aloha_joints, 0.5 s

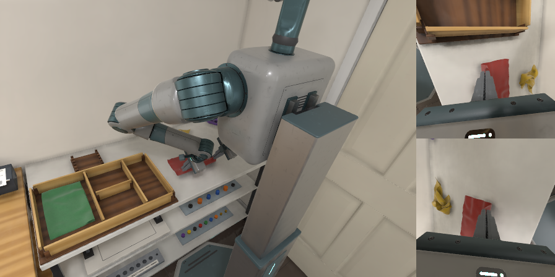R joints 34 41 -98 127 -3 -87 6, 396 -170 60, 53 -1 -85, -85 0 -53, 2. L joints 60 12 -129 120 14 -93 40, 397 35 62, 53 -1 -85, 85 -1 53, 2. Torso joints 929. Base. Camera -319 550 855, 62 -56 -56, -60 -79 12
[1.052, 0.207, -2.247, 2.094, 0.249, -1.615, 0.690, 0.01, 0.592, 0.723, -1.706, 2.223, -0.056, -1.511, 0.109, 0.02, 0.929, 0.000, 0.000, 0.000]

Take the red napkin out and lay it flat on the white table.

[0.908, 0.210, -2.266, 2.047, 0.081, -1.698, 0.681, 0.01, 0.491, 0.705, -1.764, 2.167, -0.259, -1.512, 0.172, 0.00, 0.928, 0.000, 0.000, 0.000]
